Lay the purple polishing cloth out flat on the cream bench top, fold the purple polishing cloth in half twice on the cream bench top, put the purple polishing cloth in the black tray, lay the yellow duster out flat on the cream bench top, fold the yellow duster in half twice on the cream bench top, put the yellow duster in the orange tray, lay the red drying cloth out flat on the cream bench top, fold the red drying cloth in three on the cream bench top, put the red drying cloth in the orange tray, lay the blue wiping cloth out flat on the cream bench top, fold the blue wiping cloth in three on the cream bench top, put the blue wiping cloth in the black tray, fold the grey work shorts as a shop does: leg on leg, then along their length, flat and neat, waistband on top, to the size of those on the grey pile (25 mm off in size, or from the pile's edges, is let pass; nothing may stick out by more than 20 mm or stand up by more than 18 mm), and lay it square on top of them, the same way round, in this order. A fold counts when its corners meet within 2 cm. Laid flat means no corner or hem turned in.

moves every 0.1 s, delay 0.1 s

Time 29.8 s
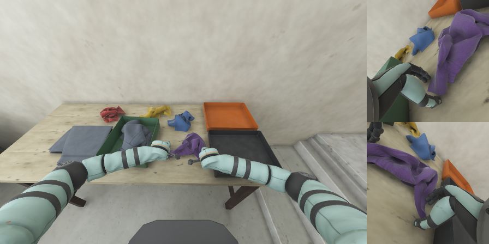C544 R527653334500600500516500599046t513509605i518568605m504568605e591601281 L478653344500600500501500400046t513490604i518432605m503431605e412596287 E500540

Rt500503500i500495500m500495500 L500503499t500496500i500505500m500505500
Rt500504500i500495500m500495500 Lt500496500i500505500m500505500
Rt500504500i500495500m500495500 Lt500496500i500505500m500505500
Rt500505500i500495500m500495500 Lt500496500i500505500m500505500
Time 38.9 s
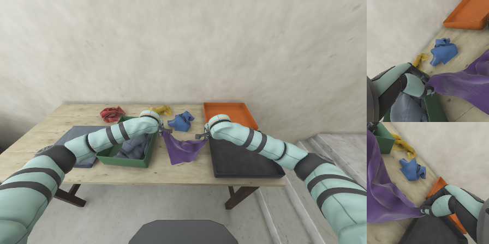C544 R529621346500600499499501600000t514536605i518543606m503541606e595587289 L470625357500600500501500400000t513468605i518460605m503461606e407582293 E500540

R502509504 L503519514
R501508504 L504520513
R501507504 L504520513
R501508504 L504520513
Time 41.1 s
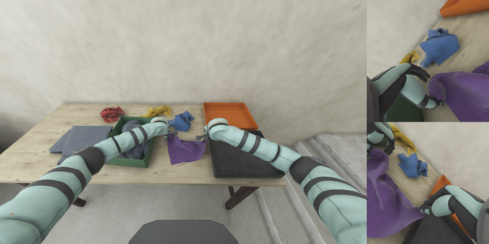C544 R531630352500600499499501600000t514536605i518543606m503541606e594590288 L474647374500600500501500400056t513496604i518426605m504427606e424589296 E500540

hold
hold
hold
hold
hold
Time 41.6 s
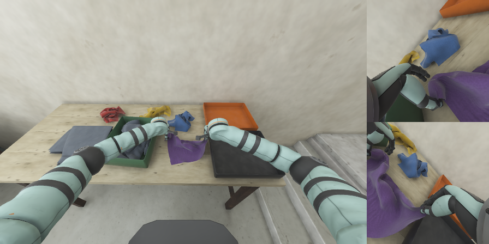C544 R531630352500600499499501600000t514536605i518543606m503541606e594590288 L474647374500600500501500400058t513496604i518425606m504426605e424589296 E500540

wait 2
L500496499
L500491499
L499486499
L499482499
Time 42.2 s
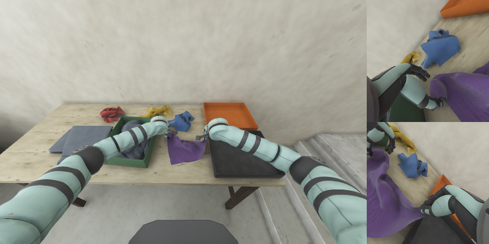C544 R531630352500600499499501600000t514536605i518543606m503541606e594590288 L474645374500600500501500400058t513496604i518425606m504426605e424588296 E500540

L499480499
L499480500
L499480499
L498481496e492489503
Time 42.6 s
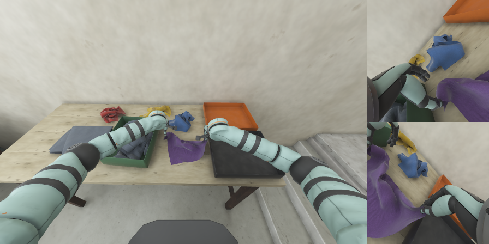C544 R531630352500600499499501600000t514536605i518543606m503541606e594590288 L474637374500600501501501400058t513496604i518425606m504426605e421585297 E500540

L498485487
L499491476
L499495469
L499496467
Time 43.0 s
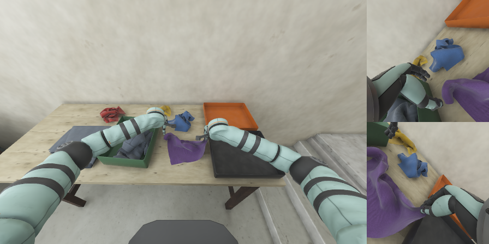C544 R531631352500600499499501600000t514536605i518543606m503541606e594590288 L473630368500600501501501400058t513496604i518425606m504426605e415583296 E500540

L500497466
L500497466
L500497466
L500497465e487501492
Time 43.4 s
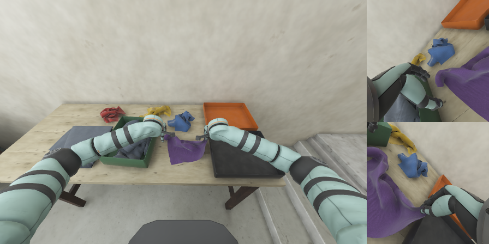C544 R531630352500600499499501600000t514536605i518543606m503541606e594590288 L473628354500600501501501400058t513496604i518425606m504426605e408586291 E500540

L501497465
L501497466
L501497466
L501497466
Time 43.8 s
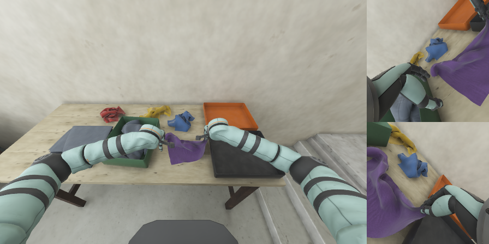C544 R531630352500600499499501600000t514536605i518543606m503541606e594590288 L473626339500600501501501400058t513496604i518425606m504426605e403587288 E500540

L500497466
L500498467
L500498473
L501498481
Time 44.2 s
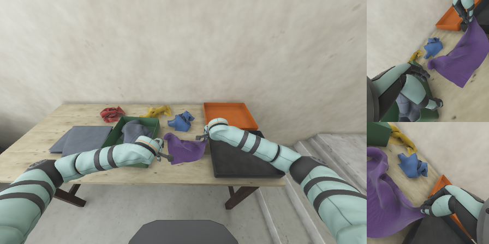C544 R531630353500600499499501600000t514536605i518543606m503541606e594590289 L473624325500600501501501400058t513496604i518425606m504426605e400590284 E500540

L501499490
L500500496
hold
hold
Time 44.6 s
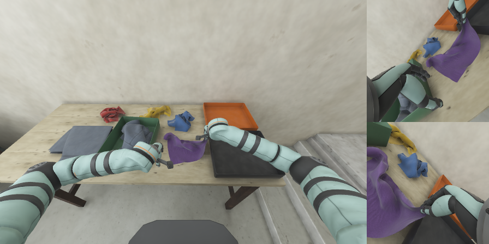C544 R531630353500600499499501600000t514536605i518543606m503541606e594590289 L473623320500600501501501400058t513496604i518425606m504426605e400590283 E500540

R500500499 L503506501500502500500t500495501i500501500m500503500
L506511503500505500500t500493501i500503500m500505500
L509516505500507500500t500494500m500505500
L512519507500508500500i500504500m500505500
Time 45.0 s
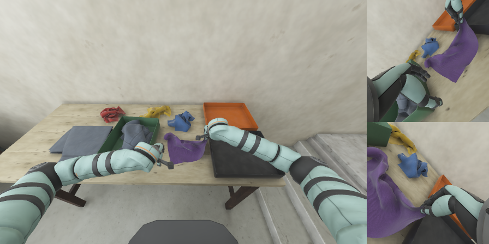C544 R531630353500600499499501600000t514536605i518543606m503541606e594590289 L475625321500600500497500400052t513492605i518426606m504428605e400591283 E500540

L513521509500509500500t500498500i500504500
L513522509500509500500i500504500e506501503
L513522508501509499500t500498500i500501500
L513521508501509499500t500490498i499505499m500504499
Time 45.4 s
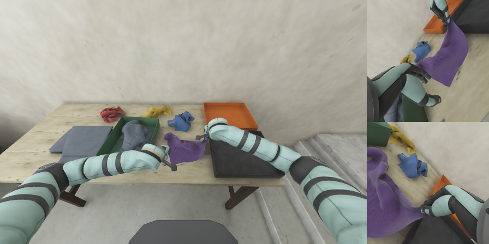C544 R531630353500600499499501600000t514536605i518543606m503541606e594590289 L480634324499600500484500401044t513489605i518431606m504433605e403593284 E500540

L513522508500509499500t500498500i500502500m500501500
L513521508500509499500t500503500m500499500
L510517506500507500500i500499500
L507512504501505500500
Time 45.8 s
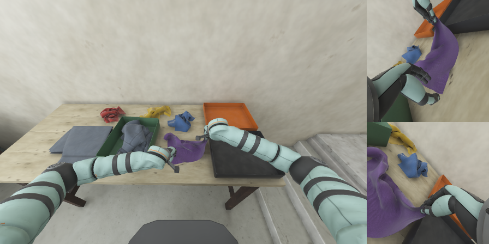C544 R531631353500600499499501600000t514536605i518543606m503541606e594590289 L486644328500600500471500404038t513485604i518434606m504434605e407595285 E500540

L503507501501503500500
hold
hold
hold
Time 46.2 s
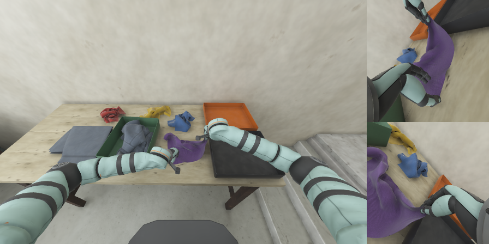C544 R531631353500600499499501600000t514536605i518543606m503541606e594590289 L488647329499600500466500406042t513488604i518433605m504433605e409595285 E500540

L501506500500500499500
L501511500
L500513499
L500512499
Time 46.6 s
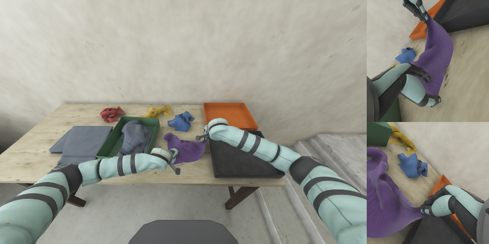C544 R531631353500600499499501600000t514536605i518543606m503541606e594590288 L488650330500600500466500406043t513488604i518433605m504433605e409596285 E500540

L500507499
hold
L500501499
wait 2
L499502499
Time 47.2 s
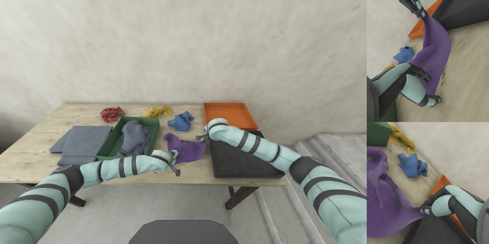C544 R531631353500600499499501600000t514536605i518543606m503541606e593590289 L488652330500600500466500406043t513488604i518433605m504433605e410598284 E500540

L499503499
L500503499
L500503499
L500503499
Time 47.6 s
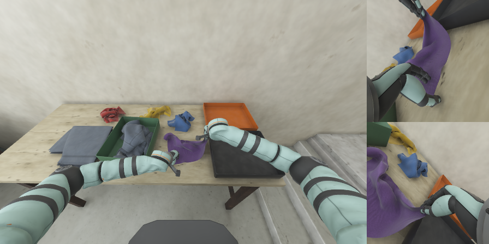C544 R531631353500600499499501600000t514536605i518543606m503541606e594590289 L488653330500600501466501406042t513488604i518433605m504433605e410598284 E500540

hold
L500503499499500500500
hold
Lm500500501
hold
Lt500497500i500502500m500502501
Lt500495500i500505500m500505500
Lt500495500
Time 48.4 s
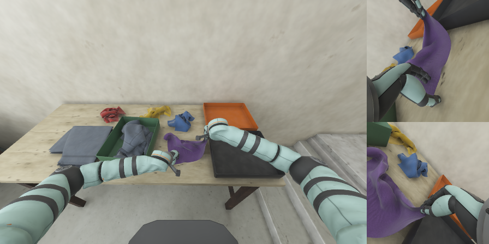C544 R531631353500600499499501600000t514536605i518543606m503541606e593590289 L488653330500600500466501406042t513488604i517434605m503434605e410598284 E500540

Lt500496500i500505500m500505500
Lt500496500i500505500m500504500
Lt500496500m500504500
Lt500496500i500505500m500504500
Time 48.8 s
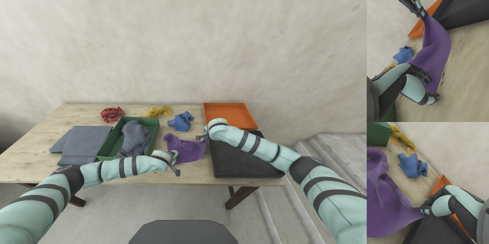C544 R531631353500600499499501600000t514536605i518543606m503541606e593590289 L488653330501600500466501406031t513483604i517439605m503439605e410598284 E500540

Lt500496500m500504500
Lt500496500i500505500m500504500
Lt499495500i500505500m500504500
Lt499495500i500505500m500504500
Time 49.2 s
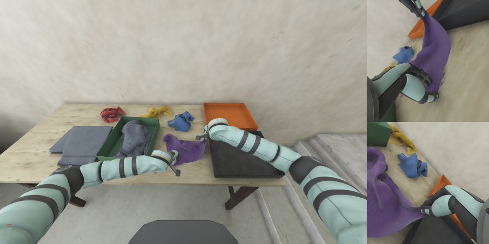C544 R531631353500600499499501600000t514536605i518542606m503541606e593590289 L488653330501600500466500406023t513479605i517443605m503444605e410598284 E500540

L499503499t500495500i500505500m500504500
Lt500495500i500505500m500504500
Lt500494500i500505500m500504501
Lt500494499i500505500m500504500
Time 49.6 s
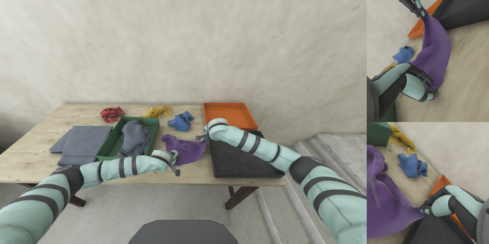C544 R531631353500600499499501600000t514536605i518542606m503541606e593590289 L488653330501600500466500406014t513475605i517448605m503449605e410598284 E500540

Lt500493499i500506500m500505500
L500503500t500493500i500506500m500505500
Lt500495500i500506500m500505500
Lt500495500i500506499m500505500
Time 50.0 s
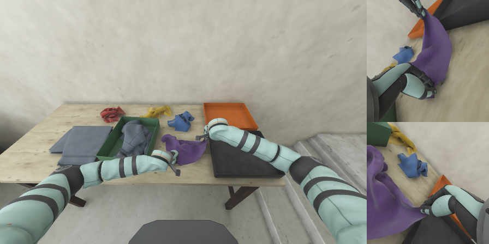C544 R531631353500600499499501600000t514536605i518542606m503541606e593590289 L488653330501600500466500406002t513469605i517455606m503454605e410598284 E500540

Lt500497499m500502499
Lt501480493i499513495m501507497
Lt504465482i497522488m501512493
Lt506456471i495528482m501516491
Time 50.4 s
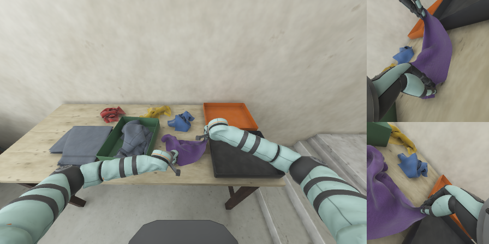C544 R531631353500600499499501600000t514536605i518542606m503541606e593590289 L488653330500600500466500406000t513469605i519458606m503456606e410598284 E500540

R500500499 L500501499500499500500m501516490
R499499499 L499498499500498500500i495527482
R499497499 L499493500500498500500i496528482
R499496499 L499488499500498500500
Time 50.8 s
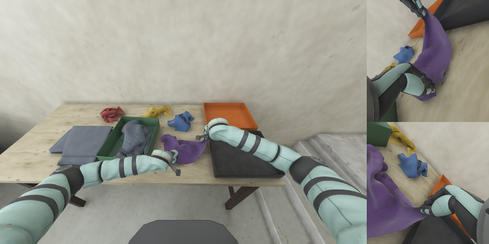C544 R530630353500600499499501600000t514536605i518542606m503541606e593590289 L488652330500600500467500406000t513466605i518459605m503456605e410598284 E500540

R500495498 L499485499500497500500m502516491
R500495498 L499486500500497501500
R499495499 L499487500500497501500
R499495499 L499486501500497500500
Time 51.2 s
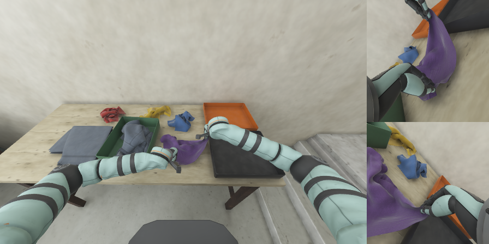C544 R530628352500600499499501600000t514536605i518542606m503541606e594589289 L488646330500600500471500404000t513466605i518459605m503457605e409597285 E500540

R499492499 L498483503500497500500
R498488499 L497480504500497500500
R498483500 L496477506500497500500
R497480500 L495475509500496501500e499485511
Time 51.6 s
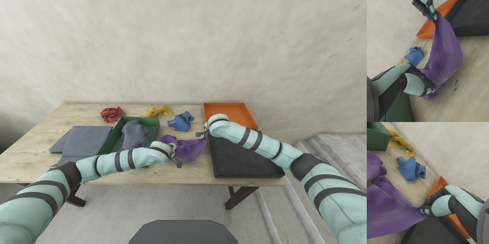C544 R530624352500600499499501600000t514536605i518542606m503541606e594587290 L487638331500600500475500403000t514466605i518459605m503457606e409594286 E500540

R497479500 L495473510500496501500
R498480501 L495472510500497500500
R498479501 L495472510500497500500
R498478499 L495472510500496500500
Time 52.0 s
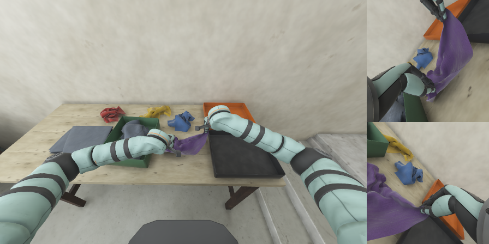C544 R529615353500600499499501600000t514536605i518542606m503541606e593583293 L484626336500600500481500402000t514466605i518459605m503457606e408588290 E500540

R498478499 L496472510500497500500
R499478500 L496472510500497500500
R498478501 L495472510500496500500
R498480500 L495472511500496501500
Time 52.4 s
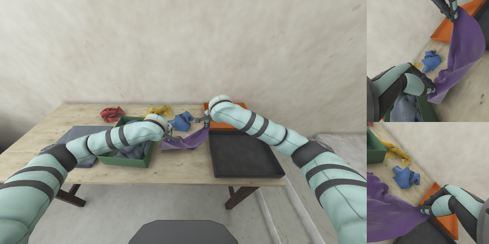C544 R528604353500600500499500600000t514536605i518542606m503541606e593578296 L482613341500600500486500401000t514466605i518459605m503457606e408581294 E500540

R498479499 L494472511500497501500
R497478499 L494472510500497500500
R497478499 L494471510500497500500
R498478500 L495471510500497500500
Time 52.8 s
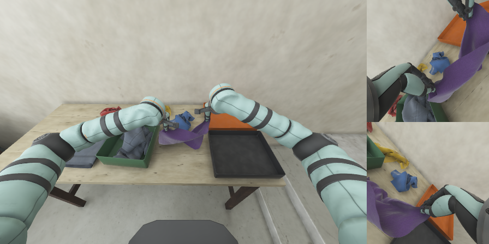C544 R527595353500600499499501600000t514536605i518542606m503541606e591572298 L480600346499600500491500400000t514466605i518459605m503457606e408573298 E500540

R499478500 L495471510500496500500
R499478500 L494471510500496500500
R499479500 L494471509500497500500
R499479500 L495472508500497500500
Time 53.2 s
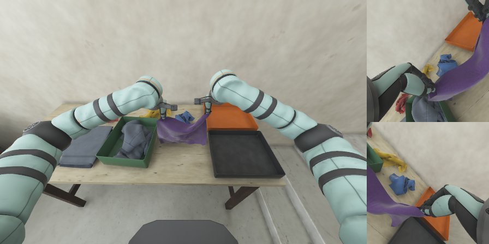C544 R526585354500600499499501600000t514536605i518542606m503541606e590566301 L477587351500600500496500400000t514465605i518459605m503457606e409563300 E500540

R498482500 L496476507500497500500
R498487500 L497482506
R499492500 L498490503501499500500
hold
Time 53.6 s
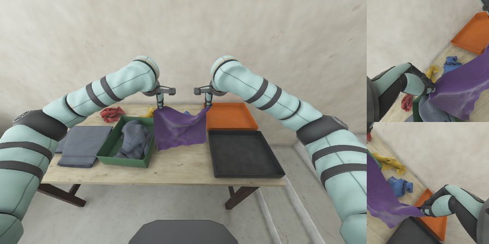C544 R526577354500600499499501600000t514536605i518542606m503541606e589560302 L476576354500600499500499400000t514465605i518459605m503457606e410556302 E500540

L500500499500499500500
hold
hold
hold
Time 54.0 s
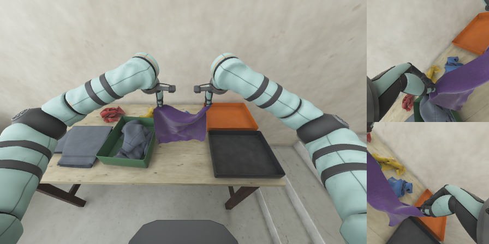C544 R526576354500600499499501600000t514536605i518542606m503541606e589559302 L475575355500600500501500400000t514465605i518459605m503457606e410555302 E500540

hold
hold
hold
hold
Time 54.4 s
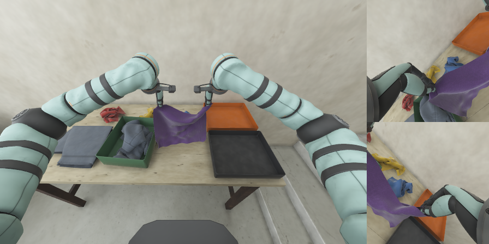C544 R526576354500600499499501600000t514536605i518542606m503541606e589559302 L475575355500600500501500400000t514465605i518459605m503457606e410555302 E500540

hold
hold
hold
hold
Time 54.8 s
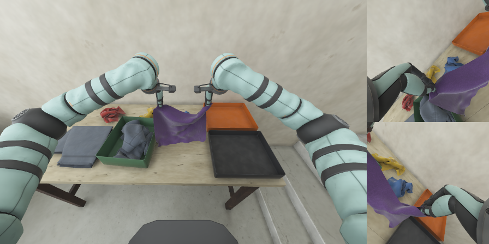C544 R526576354500600499499501600000t514536605i518542606m503541606e589559302 L475575355500600500501500400000t514465605i518459605m503457606e410555302 E500540

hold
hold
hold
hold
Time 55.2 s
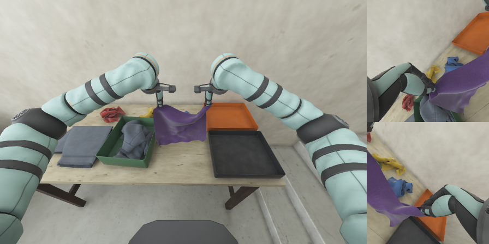C544 R526576354500600499499501600000t514536605i518542606m503541606e589559302 L475575355500600500501500400000t514465605i518459605m503457606e410555302 E500540

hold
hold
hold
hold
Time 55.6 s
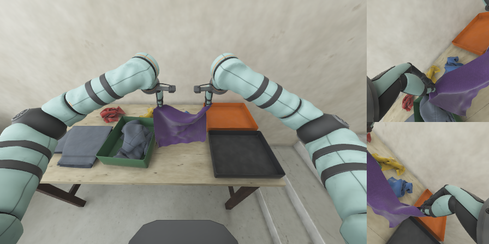C544 R526576354500600499499501600000t514536605i518542606m503541606e589559302 L475575355500600500501500400000t514465605i518459605m503457606e410555302 E500540

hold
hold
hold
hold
